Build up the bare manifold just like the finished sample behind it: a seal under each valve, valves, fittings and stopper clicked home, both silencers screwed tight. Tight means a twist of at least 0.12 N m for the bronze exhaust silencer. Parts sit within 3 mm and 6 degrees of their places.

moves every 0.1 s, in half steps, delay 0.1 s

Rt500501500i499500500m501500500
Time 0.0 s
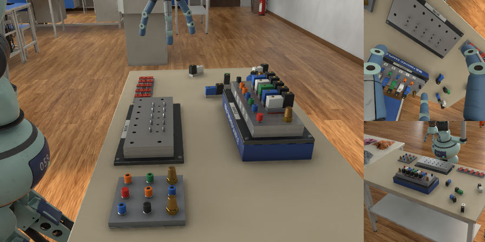C526 R486545482500600500491500600142t500418647i571541647m429541647e407460452

R494508511t500512500i490494500m510494500
R486522529
R477538548498500501500t500511499i491495499m509495499
R471548562496502500500t500507499i491495499m509495499
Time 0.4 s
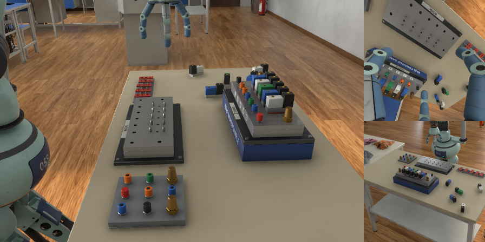C526 R484549486500600500491500600126t500429647i561535647m439535647e407461452

R469556571494502500500t500506500i490495500m510495500
R466558576493502499500t500505500i490494500m510494500
R465560577491502499500t500506500i489494500m511494500
R463560578491502499500t500507500i490494500m510494500
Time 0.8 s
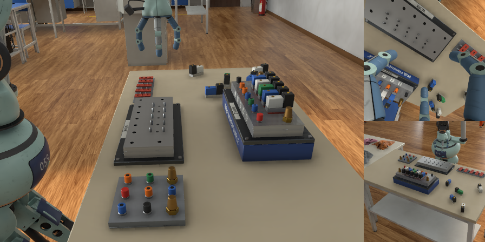C526 R476561502501600494493506600104t500437647i550529647m450529647e411463458

R465560577491504499500t500508500i496497500m504497500
R464558575491504499500t500508500i496498500m504498500
R465560577491502499500t500509500i498499500m502499500
R465560577491502499500t500500501i494497500m506497500
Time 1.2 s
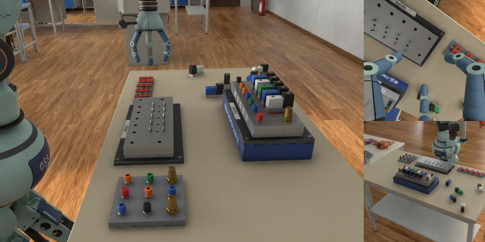C526 R468574518501599486495514599087t500446646i543525647m457525647e416468470

R465562573491502499500t500509499i482490497m518490497
R469562567494502500500t500505499i494497499m506497499
R477556550496502500500t500516498i488493498m512493498
R487548531t500498500i510506501m490506501
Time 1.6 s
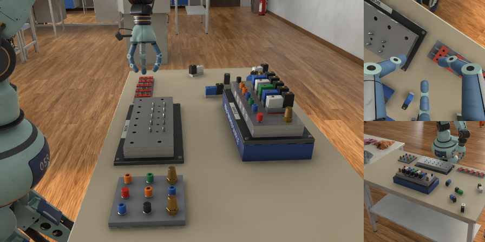C526 R461588534501598479497521598064t500454646i532519645m468519645e420477485

R492534516
hold
R500502500
hold
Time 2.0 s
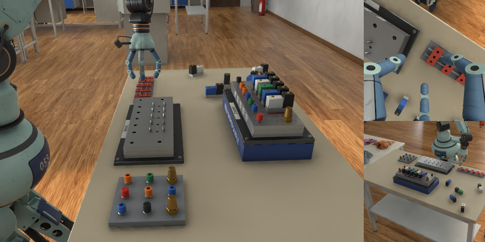C526 R460593537501598479497521598079t500452646i541524646m459524646e422481491

hold
R499510498
R496522495
R493536492
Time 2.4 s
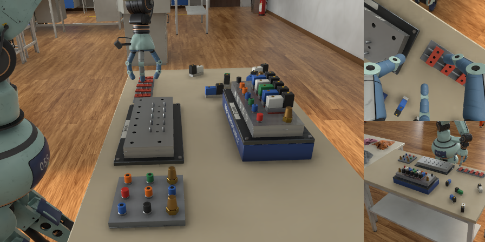C526 R460595537501598479497521598080t500452646i541524646m459524646e422481491

R491544493
R491542493
R493534494
R497524497
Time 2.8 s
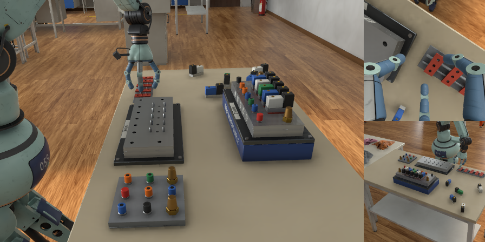C526 R458604535501598479497521598081t500451646i541524646m459524646e423484493

R499522498
R499522498
R500524500
R500520500
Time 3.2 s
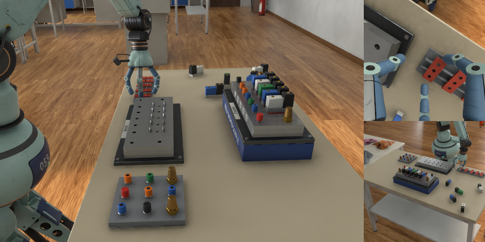C526 R458609535501598479497521598081t500451646i541524646m459524646e425486495

hold
hold
Rt500501500i499499500m501499500
R500502500t500511500i491494500m509494500
Rt500504500i496497500m505497500
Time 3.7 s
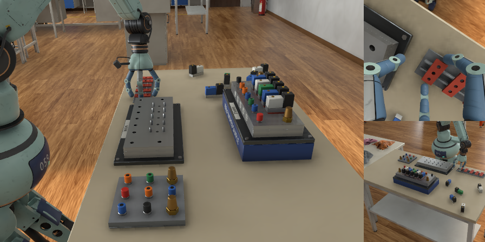C526 R458611535501598479497521598080t500452646i541524646m459524646e425488496

Rt500503500i497498500
Rt500504500i500501500m499501500
Rt500504500
Rt500504500
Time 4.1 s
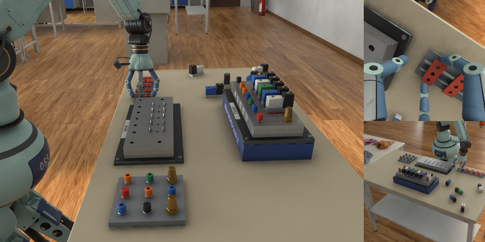C526 R458611535501598479497521598070t500458646i537521646m463521646e425488496

Rt500501500i497498500m503498500
R500496500t500501500i495497500m505497500
R500480500t500502500m506497500
R501460497i495498499
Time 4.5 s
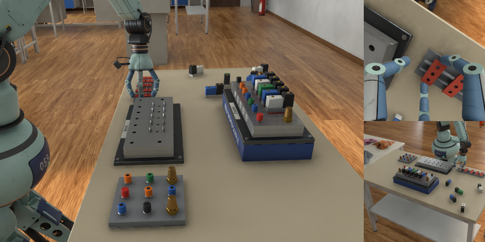C526 R458611535501598479497521598066t500461646i536521646m463521646e425488495

R509442479i495498499m505498499
R517434458
R530448431
R541466410
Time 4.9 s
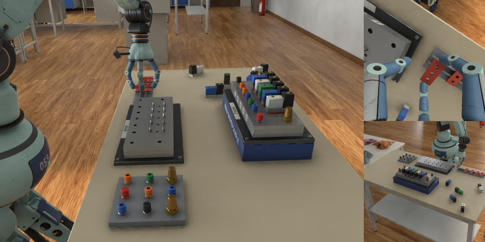C526 R460599530501598479497521598063t500463646i536519646m464519647e423481489

R546482401
R545494399497500499500
R541500405
R538500413
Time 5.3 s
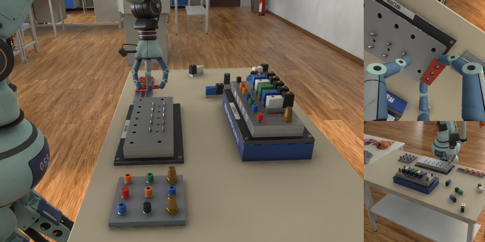C526 R469595509501598479497521598063t500463646i536519646m464519646e424475476

R530500431
R522498452
R512500476
hold
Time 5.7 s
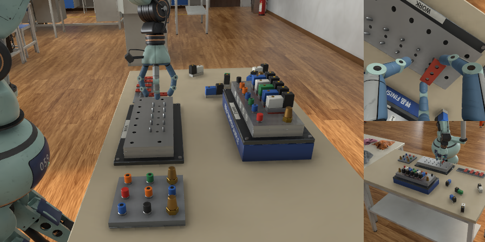C526 R476594494501598479497521598063t500463646i536519646m464519646e425473469

R500500500
hold
hold
R500506500
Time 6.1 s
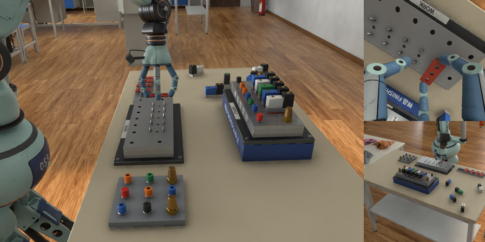C526 R476594493501598478497522598063t500463646i536519646m464519646e425473469

R500512500
R500516500
R500518500500502500500
R498514501503502501500
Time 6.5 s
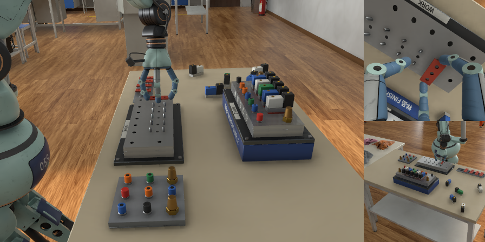C526 R476597493501598478497522598063t500463646i536519646m464519646e426474470

R498510501
R499510498
R500512500
R500514500
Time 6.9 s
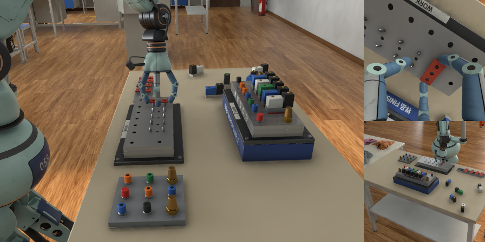C526 R476600493501598479498521598063t500463646i536519646m464519646e428475470

R500514500
R500510500
hold
R500502500
hold
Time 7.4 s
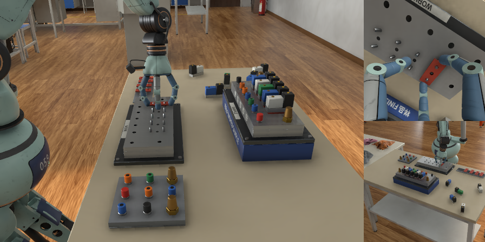C526 R476602493501598480498520598063t500463646i536518646m464518646e429476471

hold
Rt500497500i498501500m502502500
R500500500t500492500i502504500m498504500
Rt500489500i505506500m495506500
R500500500i506506500m494506500
R500492500
R499484503i505504501m495504501
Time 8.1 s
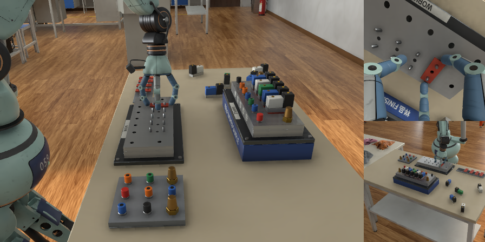C526 R476602493501598480498520598075t500453646i539522646m461522646e429476471

R494478518i502501500m499501500
R488476535i500499500
R481482560i499499500m501499500
R474490578
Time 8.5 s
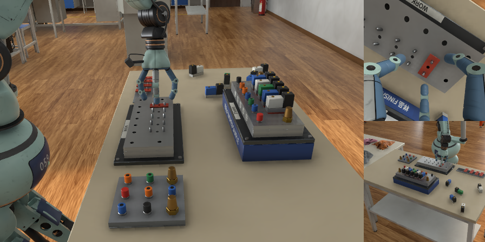C526 R475597497501598480498520598082t500452646i543525646m457525646e426474471

R470496590
R468500595
R468500595500498500500
R467500593
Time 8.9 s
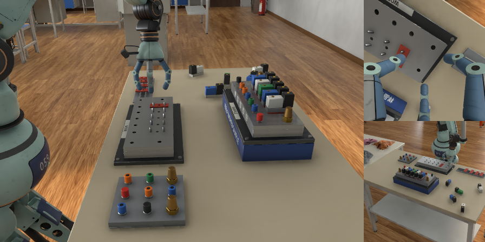C526 R468596516501598479498521598081t500452646i542524647m458525647e425477480

R467504593
R467508593
R471516588
R474526578
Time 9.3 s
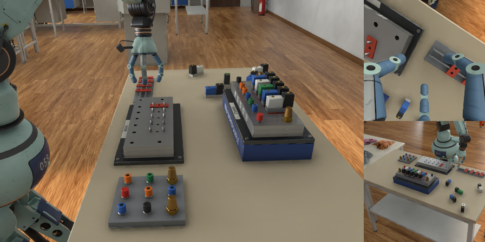C526 R461597536501598479497521598081t500452646i542524647m458525647e423483492

R483536548
R494538522
R499524507
hold
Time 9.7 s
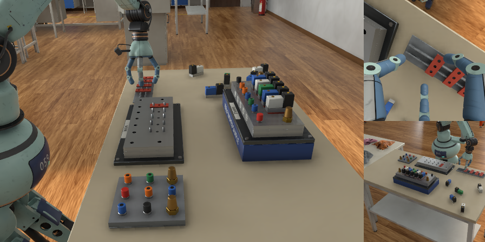C526 R457604548501598479497521598081t500452646i542524647m458524647e423490500

R499502498
hold
R502502499
R500512500
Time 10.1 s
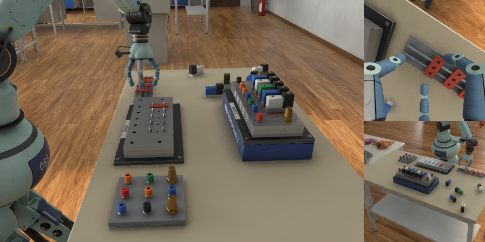C526 R457605548501598479497521598081t500452646i542524647m458524647e423491501

R500524500
R500528500
R500524500
R500514500
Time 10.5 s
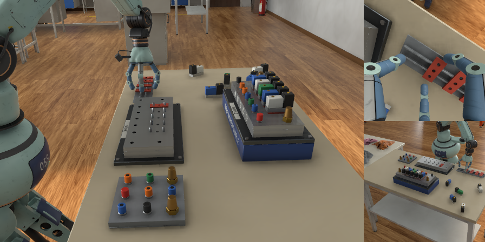C526 R457609548501598479497521598081t500452646i542524647m458524647e424493502

hold
hold
R500502500t500506500i495497500m505497500
Rt500502500i498499500m502499500
Rt500504500i495497500m505497500
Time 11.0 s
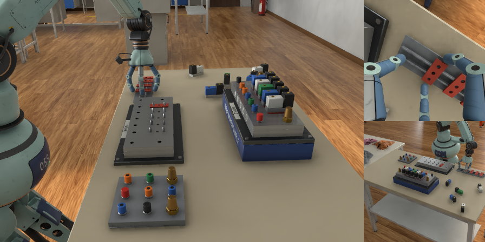C526 R457611548501598479497521598080t500453646i542524647m458524647e424494503

Rt500505500i496498500m504497500
Rm504497500
Rt500505500i496498500m504497500
Rt500501500i499499500m502500500
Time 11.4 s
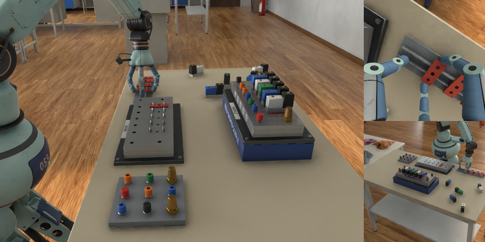C526 R457611548501598479497521598069t500459646i537521647m463521647e425494503

R500498500t500502500i495497499m505498499
R500480500
R500460496t500503500i494498499m506498499
R505444476
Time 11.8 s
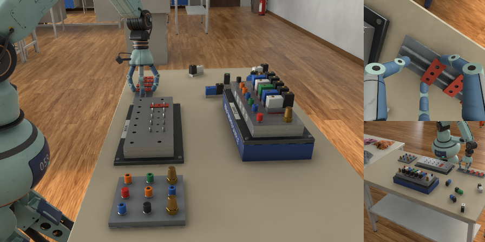C526 R457609548501598479497521598065t500461646i537520646m464520646e424493502

R515438453
R524450426
R528470404
R530486395498500501500
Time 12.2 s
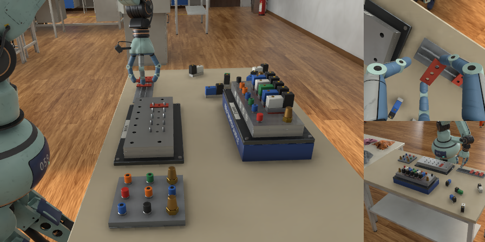C526 R460598538501598480497520598063t500464646i536519646m464519646e423483493

R532494394
R532498394
R530500395498502501500
R530500395
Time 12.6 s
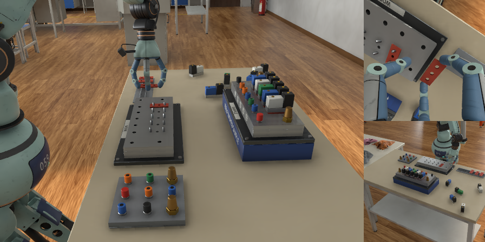C526 R467596515501598480497520598063t500464646i536519646m464519646e424476479

R531500396497500499500
R530502399
R526506411
R519512436
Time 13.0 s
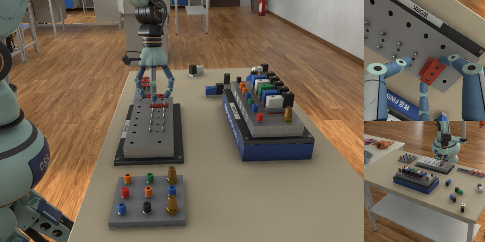C526 R474596492501598479497521598063t500464646i536519646m464519646e425473469

R511516459
R505510481
R502502495
hold
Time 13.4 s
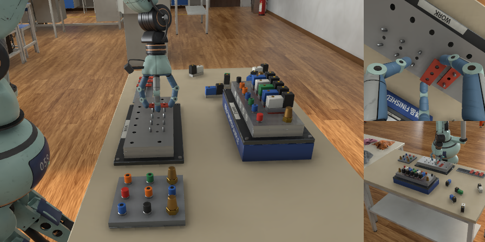C526 R477599482501598479497521598063t500464646i536519646m464519646e427473465

hold
R498504501
R496506502501500497500
R498508501
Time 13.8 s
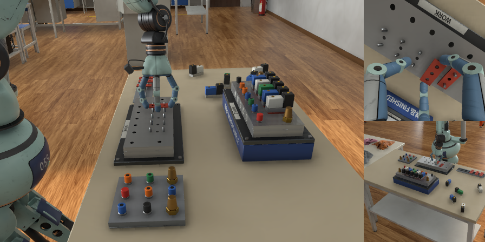C526 R477599482501598478498522598063t500464646i536519646m464519646e427473465

R500510500
R500512500
R500512500
R500508500
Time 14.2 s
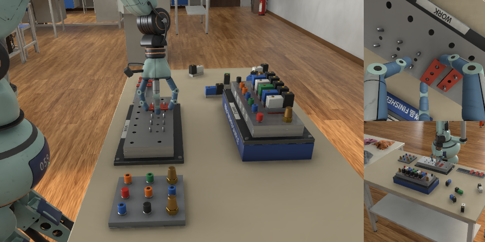C526 R476601482502598479498521598063t500464646i536519646m464519646e427473466

hold
hold
Rt500499500i496499500m504499500
R500500500t500494500i500502500m500502500
Rt500490500i504504500m496504500
